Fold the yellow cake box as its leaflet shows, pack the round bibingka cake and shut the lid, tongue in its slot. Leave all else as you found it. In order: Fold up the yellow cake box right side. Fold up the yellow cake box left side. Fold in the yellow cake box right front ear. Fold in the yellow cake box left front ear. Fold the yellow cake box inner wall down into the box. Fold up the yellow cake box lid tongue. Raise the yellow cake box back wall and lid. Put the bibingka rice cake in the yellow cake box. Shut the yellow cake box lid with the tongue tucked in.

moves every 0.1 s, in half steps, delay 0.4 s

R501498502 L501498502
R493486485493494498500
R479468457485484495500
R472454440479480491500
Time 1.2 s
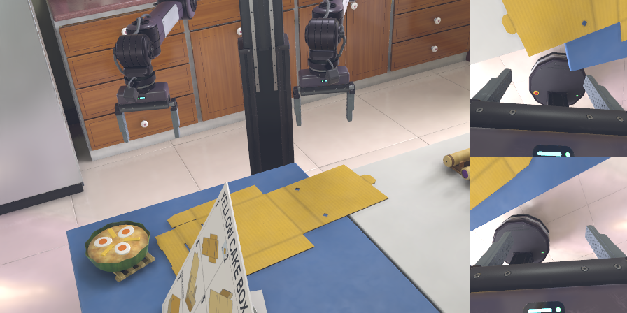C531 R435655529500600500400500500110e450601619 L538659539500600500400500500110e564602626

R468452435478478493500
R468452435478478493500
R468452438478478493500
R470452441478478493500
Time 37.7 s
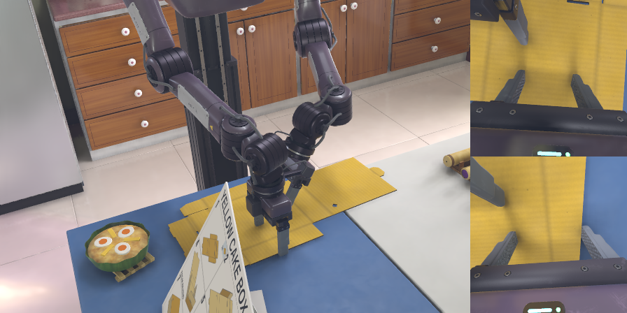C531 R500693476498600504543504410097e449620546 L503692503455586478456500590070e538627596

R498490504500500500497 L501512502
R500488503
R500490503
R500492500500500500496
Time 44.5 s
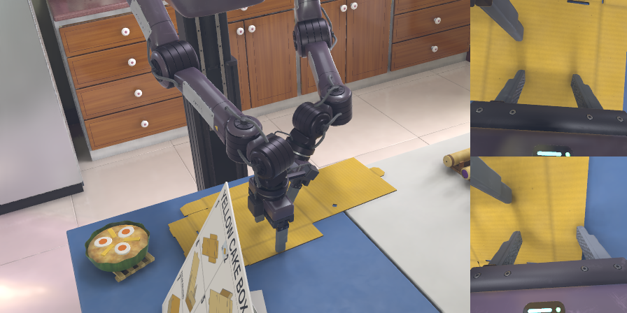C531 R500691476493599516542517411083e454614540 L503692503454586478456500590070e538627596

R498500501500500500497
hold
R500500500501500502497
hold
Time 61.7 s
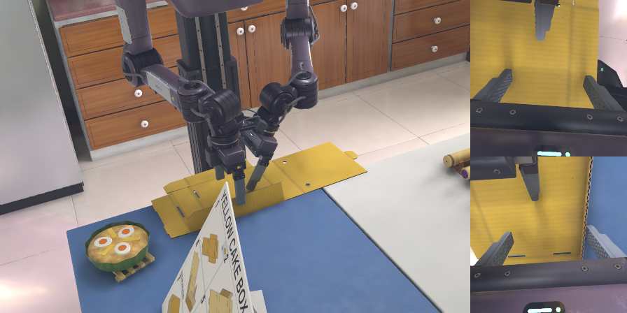C531 R479686512499600500541500409110e426632585 L484692535452586485462495592109e531632623

R508502482
R508502482
R508500482
hold
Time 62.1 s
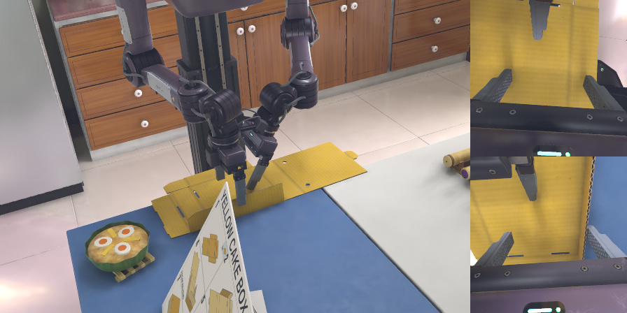C531 R479686512499600500542500409110e427632583 L484692536452586485462495592109e531632623

hold
hold
R500502494500502500500
R501506489
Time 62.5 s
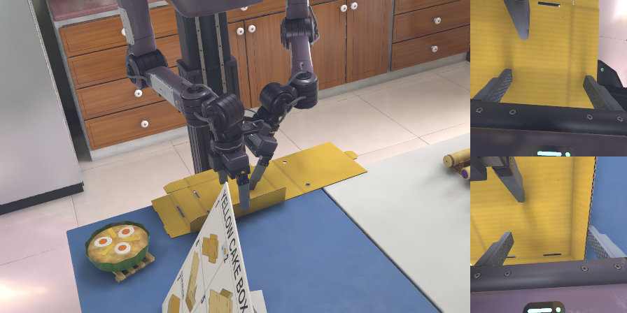C531 R481686507500600500542500409110e430632580 L484692535452586485462495592109e531632623

R504506486500502500500
R505506485
R505504490
R502500496
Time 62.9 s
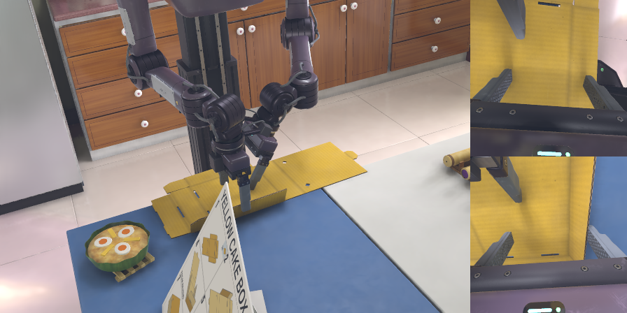C531 R481686506500600500541501409110e430632579 L484692535452586485462495592109e531632622

hold
hold
R495494512
R491488521 L501512502
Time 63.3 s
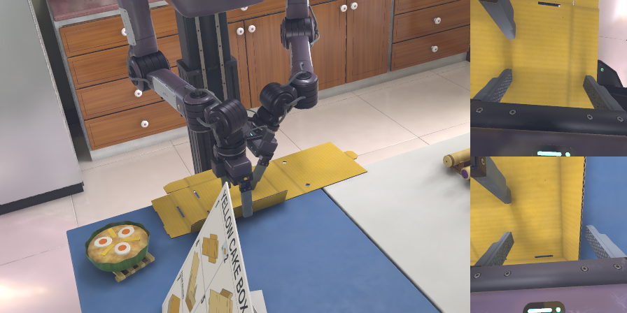C531 R483687503500600500540501408110e431632576 L484692535452586485462495592109e531632622

R490488522
R490490522 L500514503
R490492522
R491492521
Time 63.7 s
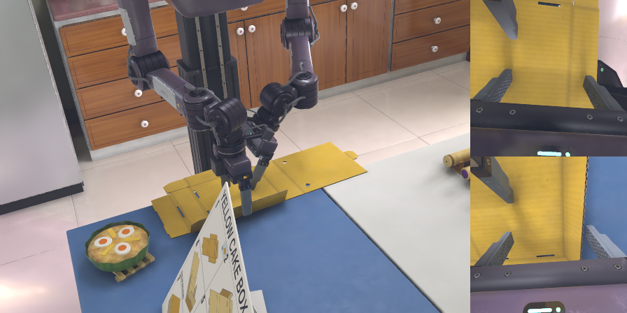C531 R482687505500600501540501408110e431632577 L484692535452586485462495592109e531632623

R490494519
R492498518
R492502518
R491504521
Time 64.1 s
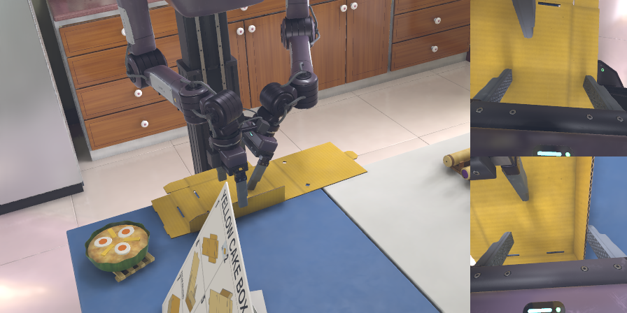C531 R480684509500600500540500408110e429632582 L484692535452586484462496592109e532632623

R491508521
R492508518
R493510517
R495510512
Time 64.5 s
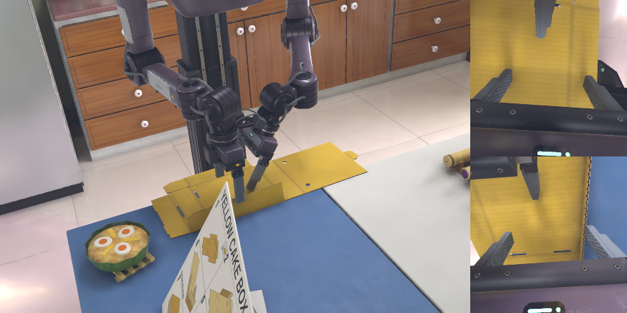C531 R478684513500600500540500408110e427632585 L484692535452586484462496592109e532632623

R494508511
R495508510
hold
hold
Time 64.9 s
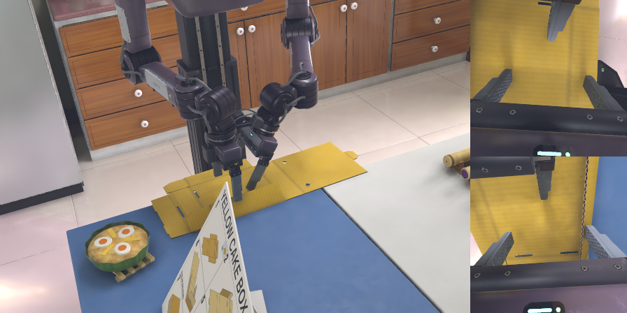C531 R477685515500600500540500408110e425631588 L484692535452586484462496592109e532632623

hold
R500498500
R502490493
R505488488
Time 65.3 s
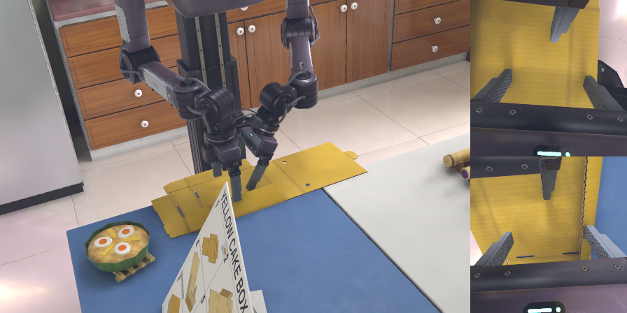C531 R477686516500600499540499408110e424631589 L484692535452586484462496592109e532632623

R508490482
R510492478
R510494478
R510492478
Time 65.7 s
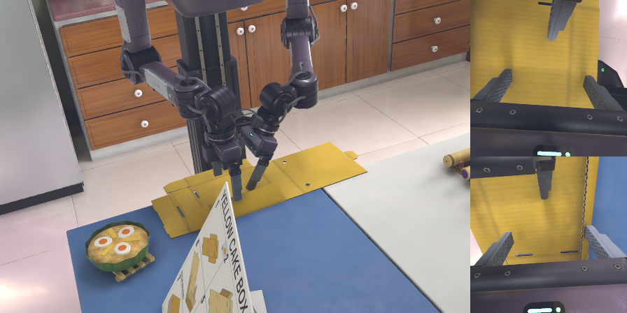C531 R477685515500600500540500408110e425631588 L484692535452586484462496592109e532632623

R509490479e504500480
R506482482
R504480489
R503486495
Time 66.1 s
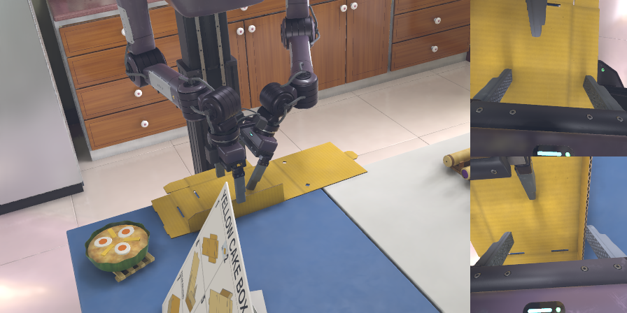C531 R479683511500600501540501408110e428632584 L484692535452586484462496592109e532632623

hold
R500498500
hold
hold
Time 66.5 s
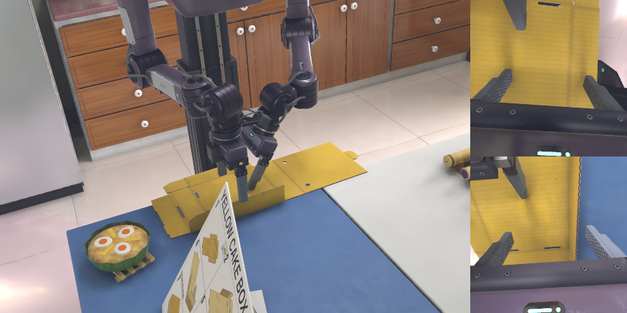C531 R481680507500600500540501408110e430632581 L484692535452586484462496592109e532632623

hold
hold
R499502498
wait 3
R491496513497500500500 L500504503
R481494527496500498500 L500494503
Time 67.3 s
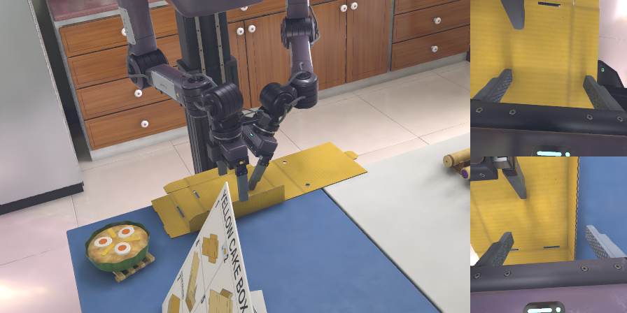C531 R481679507500600500540501408110e430632580 L484692535452586484462496592109e532632623

R476492531496500498500 L500486503
R476492534495500497500 L501480502503500500460
R476496542488500495500 L504486489500498500500
R475502551482500494500 L508494475497498500500
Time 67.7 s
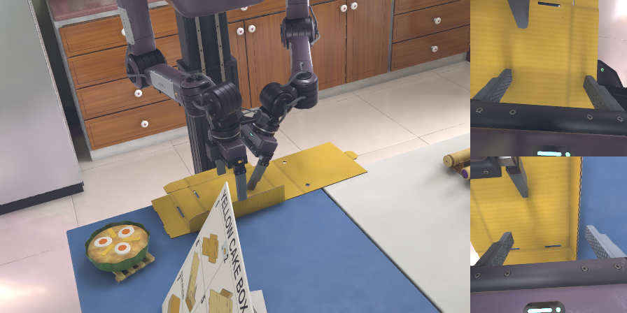C531 R480679509500600499540499408110e429632582 L484692535452586485462495592110e531632623

R477504556479500491500 L509500471496500498500
R477502556478500490500 L509502468495500497500
R478502554479500491500 L509502468496498498500
R480502554481500490500 L509502468496498498500
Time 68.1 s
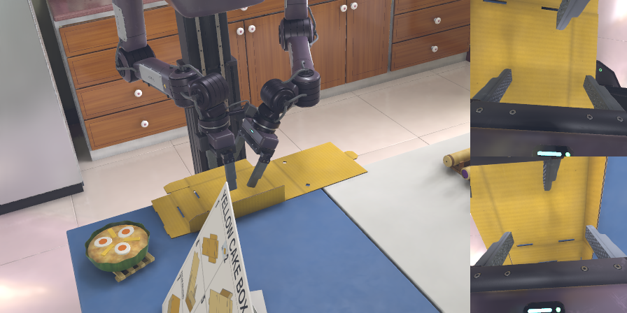C531 R474678517503600492540491409110e421631591 L485689534452586486461494592109e530632621

R490508543480498489500e379434415 L511502470496498498500
R493514532478498490500 L511502472496498498500
R490518525478500490500e450450396 L508506482496498498500
R485522526479500491500 L505510496497500500500
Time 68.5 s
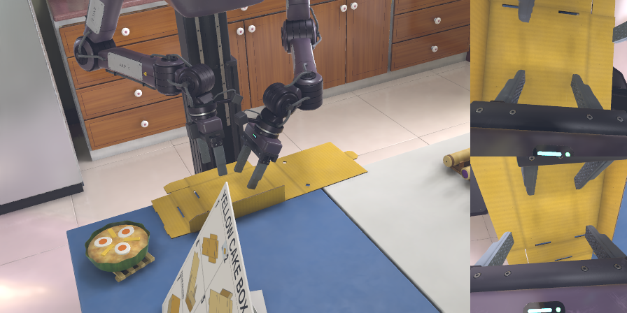C531 R469679528509597476539474411110e394622595 L487689526453587483460497592070e532631616

R486520530479500491500 L504510505
R487518525478500493500 L500508506
R492522515483500496500 L500508503
R498528501492500497500 L501508502
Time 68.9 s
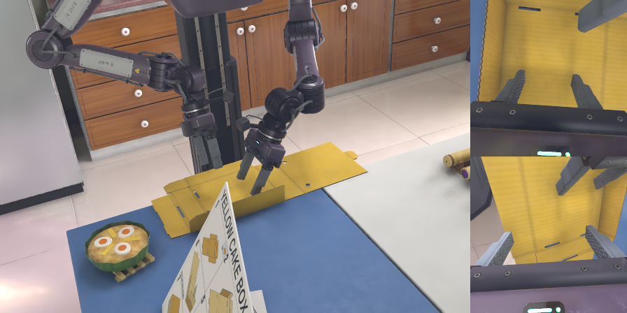C531 R467682535518590461536457417110e374609573 L489690521455587480460500591070e533631612

R502530496496500498500 L501508502
R505530493496502498500 L500510500
R508522485 L501512502
R510510478500500500500
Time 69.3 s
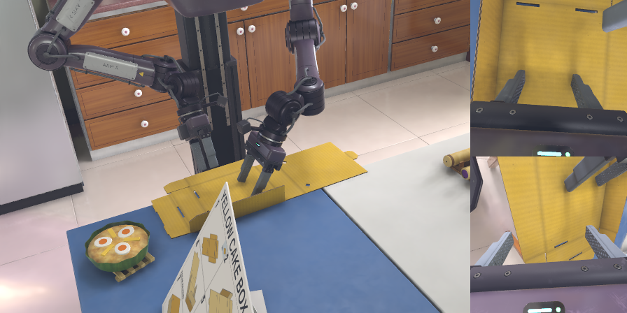C531 R465687539522583449534445424110e374609571 L489692521454587480460500592070e534631612

R507502483
hold
hold
hold
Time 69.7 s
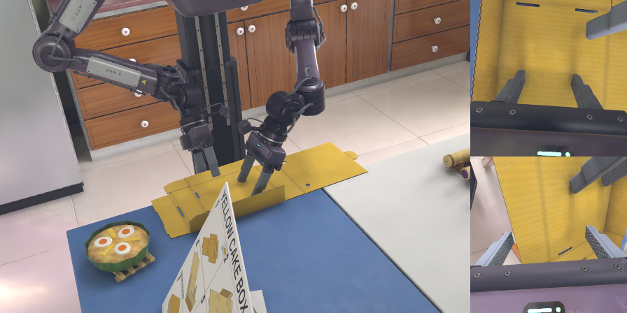C531 R466692536523582447533443425110e377611571 L489692521454586480460500592070e534631612

R500494497501500502500
R503488495504500502500
R505486496507500502500
R505484496508500503500
R505482496508500503500
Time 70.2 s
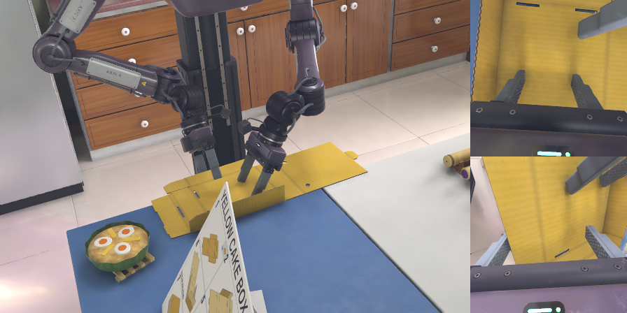C531 R466692534523582448533443425110e377611570 L489692521454586480460500592070e534631612

R505480496508500503500 L501512502
R506482495510500502500
R506482495511500504500
R506484492515500505500
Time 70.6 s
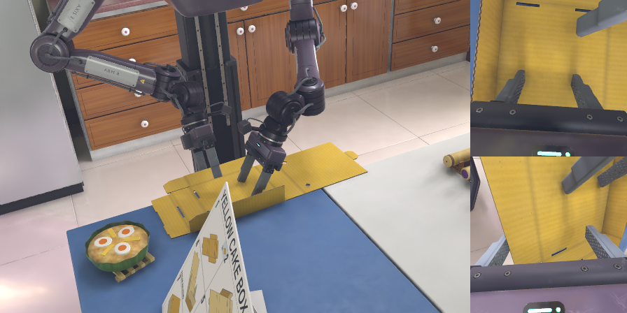C531 R467690534521585452534447422110e376610569 L489692521454586480460500592070e534631612

R509486489517500507500
R511486488518502508500
R511488485519502507500
R508492485519502507500
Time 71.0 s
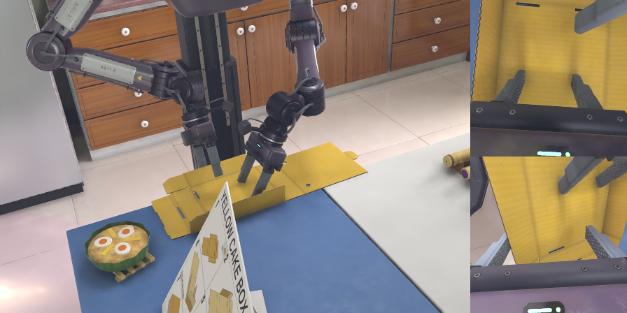C531 R467687533518589458536454419110e375609569 L489692521454586479459500591070e534631612

R507494486519502507500
R508494485519502507500
R508496485519502507500
R508498482519502507500
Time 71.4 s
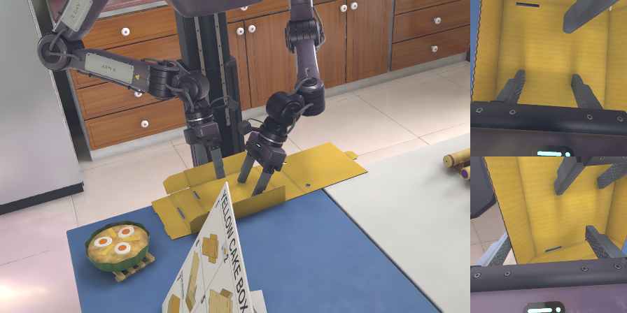C531 R468685531512595471539469413110e380615580 L489692521454586479459500591070e534631612

R508500482518502508500
R508502485517500507500
R508502485515500505500
R508496485
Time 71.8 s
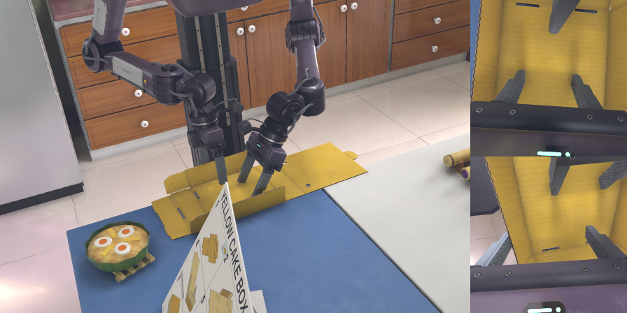C531 R469684528506599486540485410110e402625597 L489692521454586479459500591070e534631612

R511492482503502500500
R510494484
R510498481
R510502481
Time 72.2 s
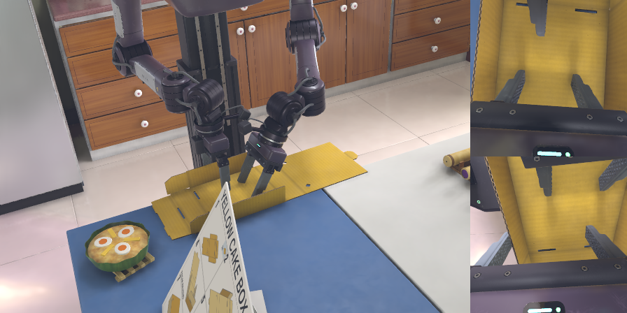C531 R471685525500600499541499409110e419629597 L489692521454586479459500591070e534631612

R510506481
R508508485
R508508488
R506508489
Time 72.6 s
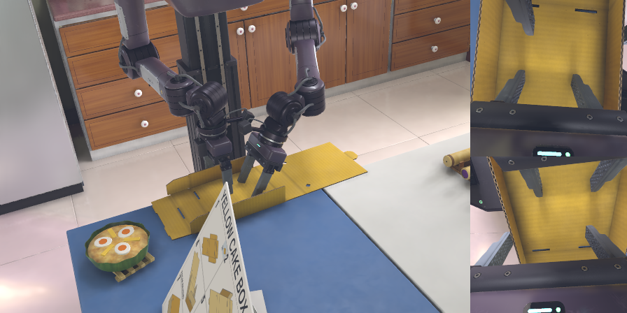C531 R472685521499600501540501408110e423630594 L489692521454586479459500591070e534631612

R506506492
R503504495
R505504496
hold
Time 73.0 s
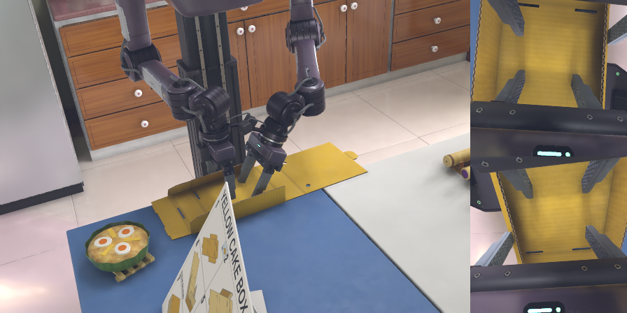C531 R473686519499600501540501408110e424631591 L489692521454586479459500591070e534631612

hold
R503502497
hold
hold
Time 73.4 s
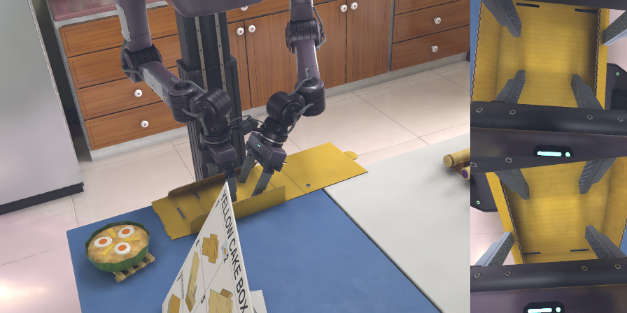C531 R474687517499600501540502408110e425631590 L489692521454586479459500591070e534631612

R500494503
R498486510
R495484515
R493486519
R491490523
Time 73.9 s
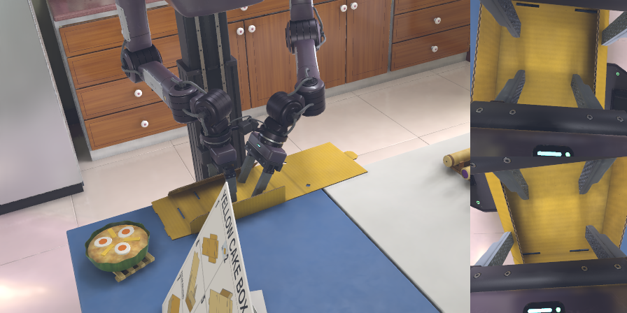C531 R474687517499600501540502408110e425631590 L489692521454586479459500591070e534631612

R490494525
R490492525
R491488526
R493484519
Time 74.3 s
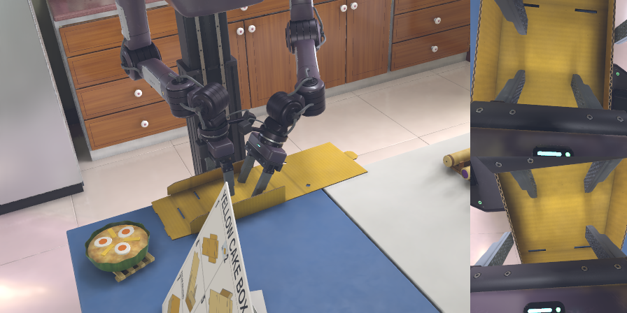C531 R473684520499600501540501408110e424630594 L489692521454586479459500591070e534631612

R496480511
R498486504
hold
hold
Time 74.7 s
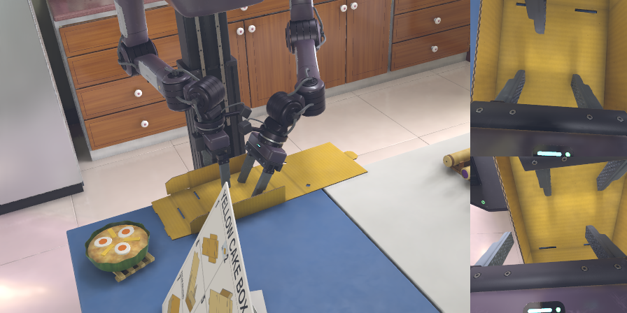C531 R470682526500600500540500408110e421629599 L489692521454586479459500591070e534631612

hold
R498498489500514500482
R495498473500528500463
R494498466500534500500
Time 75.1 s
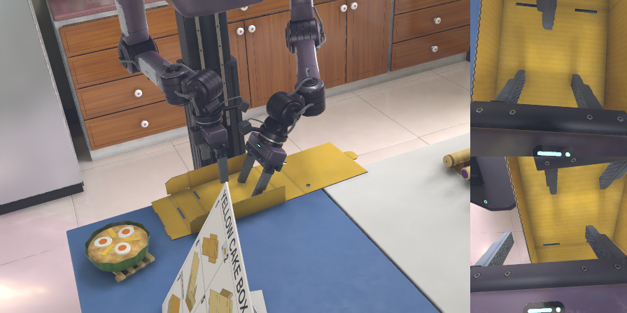C531 R470680527500600500540500408110e422629601 L489692521454586479459500591070e534631612

R494500466500534500460
R495498467500534500500
R495498467497534500460
R494498468497534500460
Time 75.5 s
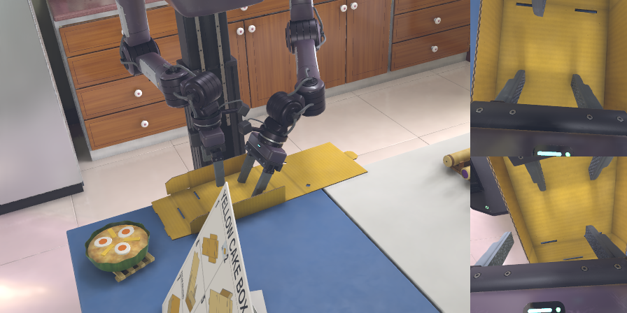C531 R469679524500600500530501405110e423629599 L489692521454586479459500591070e534631612

R493498467500534500460
R494498466500534500460
R495498467500530500500
R497498481498518501500e493504480
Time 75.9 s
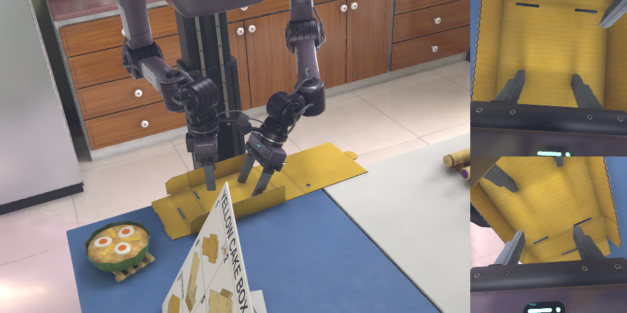C531 R468679515500600500501500400066e425630594 L489692521454586479459500591070e534631612

R499498496e480502489
R498498501500500500500e479500491
Re482500489
Re483500486
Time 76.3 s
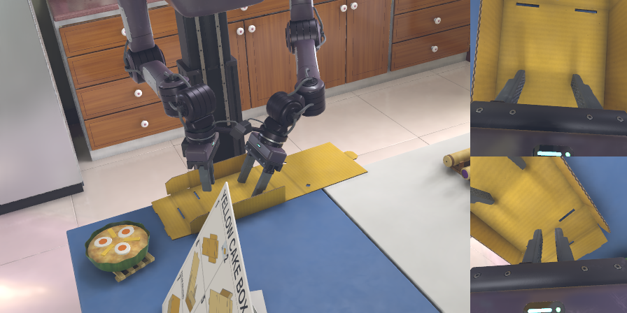C531 R467679508500600500477500403018e427631589 L489692521454586479459500591070e534631612

Re483500486
Re483500483
R500500503e486500481
Re487500479
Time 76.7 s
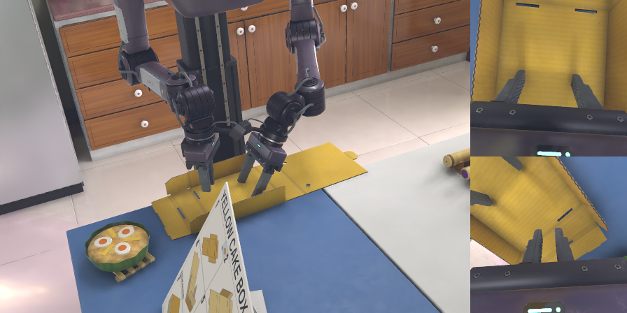C531 R467679508500600500476500403018e423631586 L489692521454586479459500591070e534631612

R499500496500506500482
R497498481500518500500e503500473
R496498471500530500500
R495498467498534501500
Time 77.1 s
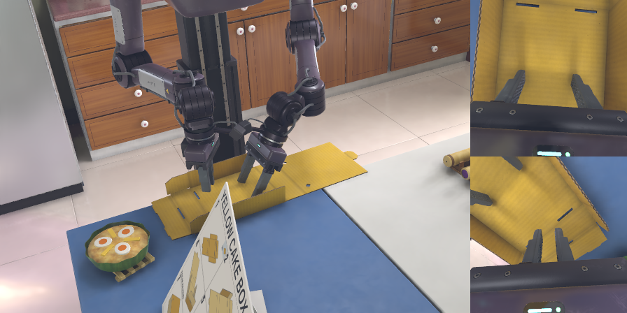C531 R467679508500600500477500403018e420631583 L489692521454586479459500591070e534631612

R495498467498534501500
R493498467500534500500
R493498467500534500500
R494498466500534500500
